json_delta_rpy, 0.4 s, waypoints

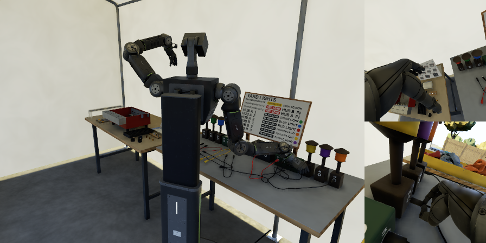R 292 -631 857, 30 -30 -91, -54 -83 9, 0, tips 13 30 90, 16 45 92, 6 38 53, -8 36 47, -18 35 43. L 479 306 1465, 0 0 -100, -100 0 0, 81, tips 13 10 103, 18 -89 104, 3 -90 105, -11 -90 102, -24 -88 86. Base. Camera -1211 -461 1570, 89 37 -28, 38 -92 0

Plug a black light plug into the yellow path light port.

{"right": {"position": {"x": 7.7, "y": -3.5, "z": -0.5}, "rotation": {"roll": 0.0, "pitch": -0.1, "yaw": 0.1}, "thumb": {"thumb_x": 2.4, "thumb_y": 9.3, "thumb_z": -4.5}, "index": {"index_x": 2.0, "index_y": -10.0, "index_z": -6.0}, "middle": {"middle_x": 0.0, "middle_y": -0.1, "middle_z": -0.4}, "ring": {"ring_x": -0.1, "ring_y": 0.0, "ring_z": 0.2}, "little": {"little_x": 0.3, "little_y": 0.0, "little_z": 0.5}}, "left": {"position": {"x": -0.5, "y": 0.2, "z": 0.1}}}
